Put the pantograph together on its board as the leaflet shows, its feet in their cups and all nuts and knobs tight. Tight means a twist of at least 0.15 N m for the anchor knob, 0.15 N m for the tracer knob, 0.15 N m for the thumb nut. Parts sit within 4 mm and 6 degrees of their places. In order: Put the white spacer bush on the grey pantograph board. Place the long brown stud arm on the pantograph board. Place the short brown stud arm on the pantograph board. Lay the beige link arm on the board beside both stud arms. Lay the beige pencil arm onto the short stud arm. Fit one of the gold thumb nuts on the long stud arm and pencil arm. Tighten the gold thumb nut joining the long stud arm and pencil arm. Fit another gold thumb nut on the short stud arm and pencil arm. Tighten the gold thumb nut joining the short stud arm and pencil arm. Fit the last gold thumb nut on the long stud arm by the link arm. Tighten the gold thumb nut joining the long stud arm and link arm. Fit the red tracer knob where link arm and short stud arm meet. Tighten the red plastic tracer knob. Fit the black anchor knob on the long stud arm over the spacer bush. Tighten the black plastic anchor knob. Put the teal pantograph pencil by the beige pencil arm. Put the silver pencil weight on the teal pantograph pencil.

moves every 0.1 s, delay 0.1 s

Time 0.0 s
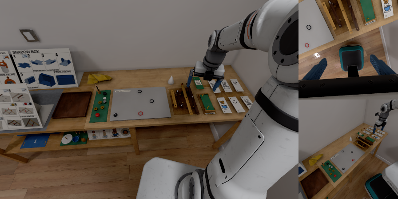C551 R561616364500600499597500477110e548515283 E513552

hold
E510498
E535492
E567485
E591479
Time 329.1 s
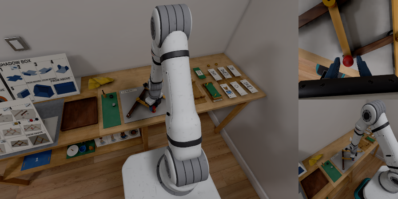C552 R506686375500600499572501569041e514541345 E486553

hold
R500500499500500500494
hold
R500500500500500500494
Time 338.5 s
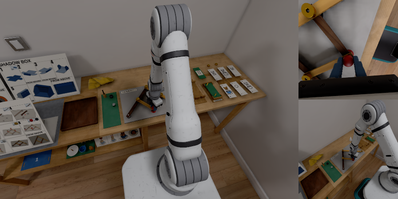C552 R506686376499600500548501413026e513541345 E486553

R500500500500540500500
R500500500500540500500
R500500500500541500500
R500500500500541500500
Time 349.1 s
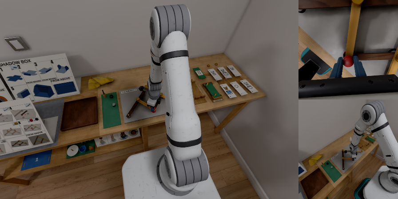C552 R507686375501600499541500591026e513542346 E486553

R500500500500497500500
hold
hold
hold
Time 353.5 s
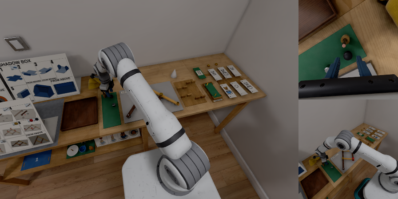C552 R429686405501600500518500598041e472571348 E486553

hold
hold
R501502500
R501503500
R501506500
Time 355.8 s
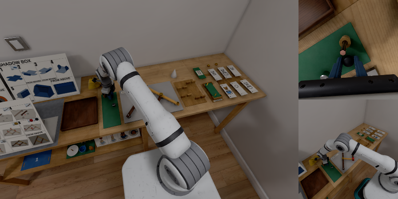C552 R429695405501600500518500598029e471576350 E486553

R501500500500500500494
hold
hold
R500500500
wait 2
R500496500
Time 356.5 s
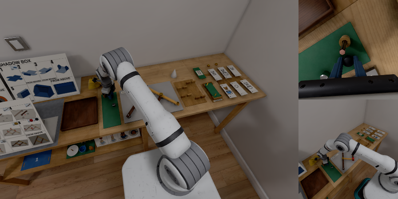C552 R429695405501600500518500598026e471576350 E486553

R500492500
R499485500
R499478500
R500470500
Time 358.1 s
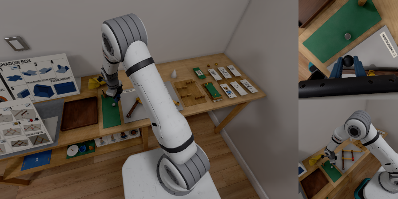C552 R449672380500600500532500595026e484544335 E486553

R525499472500505499500
R524499473500504499500
R523500475
R519503479499501500500
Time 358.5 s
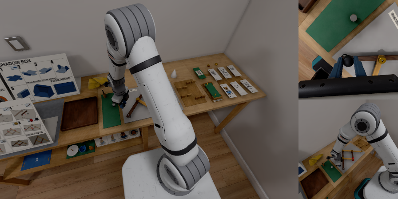C552 R460672369501600500538499593026e489537330 E486553

R513506485
R506508492
R502507497
R501504499
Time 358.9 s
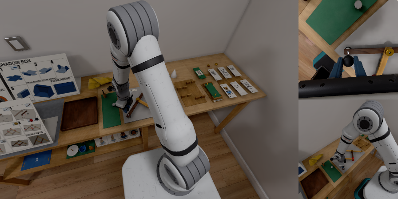C552 R465675363501600500538500592026e490535328 E486553

hold
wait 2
R500501500
R500504500
R501507500
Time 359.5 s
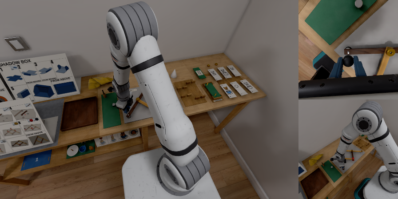C552 R465676363501600499538500592026e490536329 E486553

R501509500
R501513500
R501516500
R500514500501500500500
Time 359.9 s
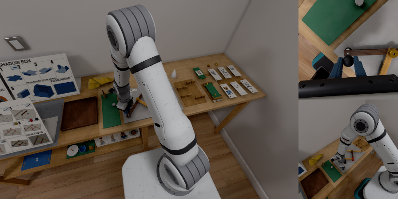C552 R465680363501600499538500592026e488539332 E486553

R500511500
R500507499
R500504500
hold
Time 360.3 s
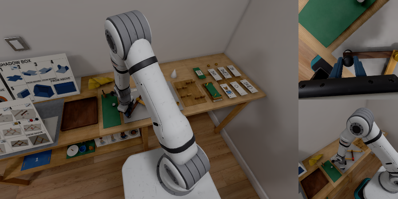C552 R465685363501600500538499592026e486542334 E486553

R500500500
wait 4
R500501500
hold
R500501500
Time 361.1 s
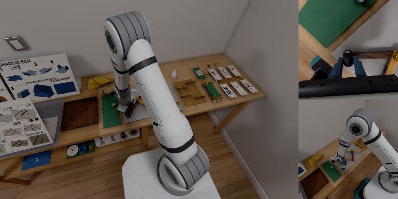C552 R465685363501600500538499592026e486542335 E486553

R500501500
R500502499
hold
R500501500
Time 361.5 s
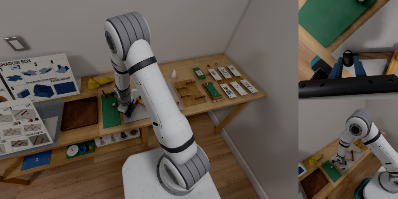C552 R465686363501600500538499592026e486543335 E486553

R501501500
R501502500
R500502500
R500502500
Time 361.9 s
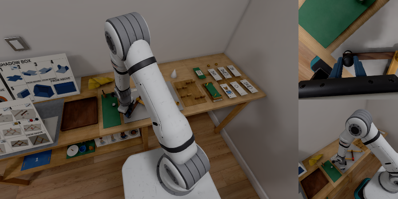C552 R465687363501600500538499592026e486543335 E486553

hold
hold
hold
hold
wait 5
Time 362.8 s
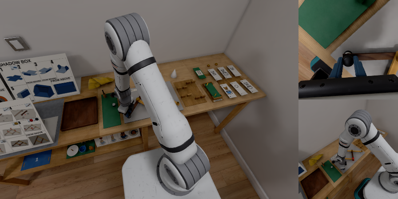C552 R465687363501600500538499592026e485544336 E486553

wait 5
R500500500499502500500
R500500500499507500500
R500500500500513500500
R500500500500515500500
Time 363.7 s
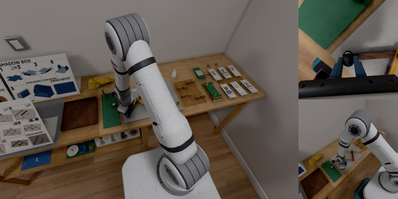C552 R465687363501600500545500589026e485544336 E486553

R500500500500516500500
R500500500500516500500
R500500500500515500500
R500500500500515500500
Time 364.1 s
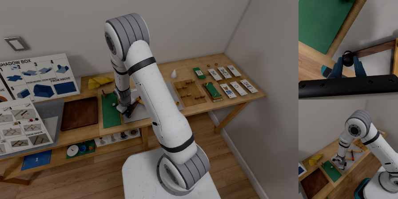C552 R465687363501600499564500577026e485544336 E486553

R500500500500516500500
R500500500500516500500
R500500500500516500500
R501500500500516500500
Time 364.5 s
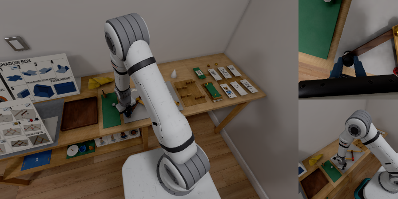C552 R465687363501600499580500560026e485544336 E486553

R501500500500515500500
R501500500500515500500
R501500500500515500500
R501500500500516500500
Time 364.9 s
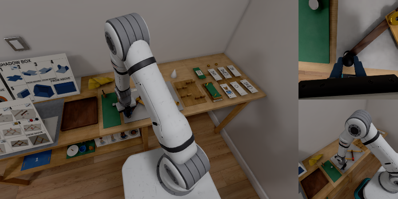C552 R464687363500600499592500540026e485544336 E486553

R501500500500516500500
R501500500500515500500
R501500500500514500500
R501500500500509500500
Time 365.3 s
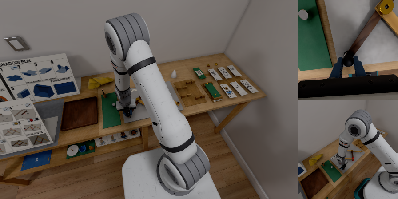C552 R464687364500600499598500518026e485544336 E486553

hold
hold
R501500500500503500500
R501500500500516500500
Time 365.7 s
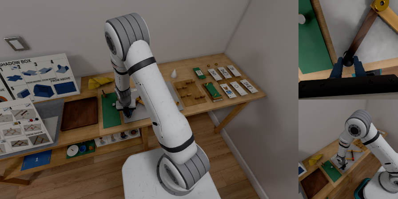C552 R464687364500600499599500512026e485544336 E486553

R501500500500530500500
R501500501500536500500
R501500501500538500500
R501500501500538500500
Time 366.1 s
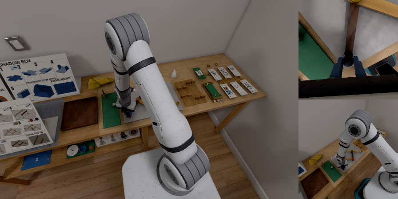C552 R464687364500600499595500469026e485544336 E486553

R501500500500538500500
R501500500500538500500
R501500500500537500500
R501500501500537500500
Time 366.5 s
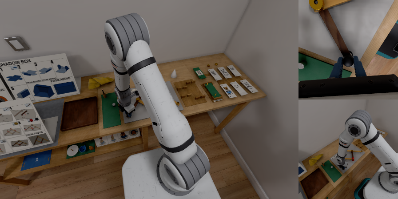C552 R464687365499600499564500423026e485544336 E486553

R501500501500538500500
R501500501500538500500
R501500500500538500500
R501500500500538499500
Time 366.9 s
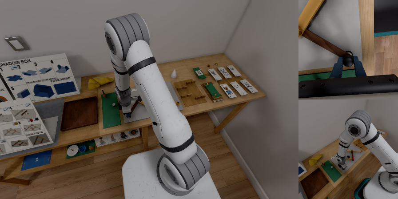C552 R464687365499600499514499401026e485544336 E486553

R501500500500538499500
R501500500500534500500
R501500500500521500500
hold
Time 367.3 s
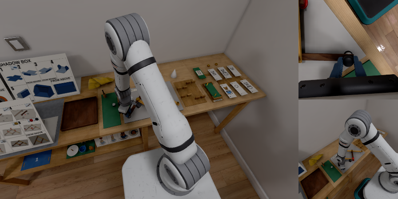C552 R465687365499600500464499407026e485544336 E486553

hold
R500500500500500500515
hold
hold
hold
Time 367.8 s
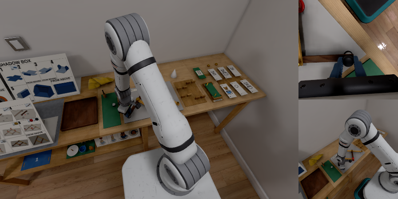C552 R465687365499600500461499408029e485544336 E486553

hold
hold
R500499500500494500500
R500500500500473500500
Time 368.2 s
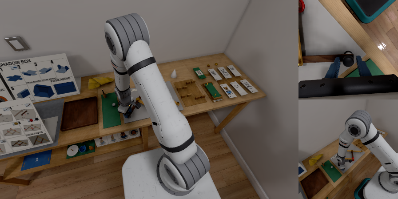C552 R465688365499600500461499408041e485544336 E486553

R501500500500451500500
R501500499500441500500
R500499499500439500500
R500499500500439500500
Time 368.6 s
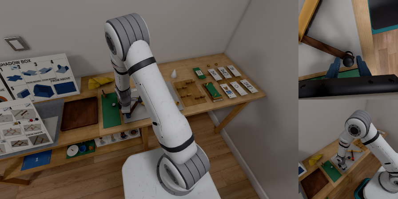C552 R465688365499600499520499402041e485544336 E486553

R500500501500439500500
R500500500500440500500
R500500499500440500500
R500500499500439500500
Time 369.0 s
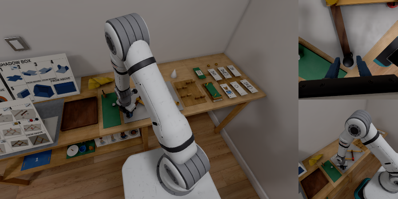C552 R464687364500600499589500454041e485544336 E486553

R500500500500439500500
R500500501500439500500
R500500500500439500500
R500500500500439500500
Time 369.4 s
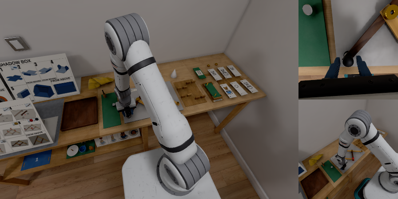C552 R464687364501600499591500541041e485544336 E486553

R500500500500445500500
R500499500500467500500
hold
hold
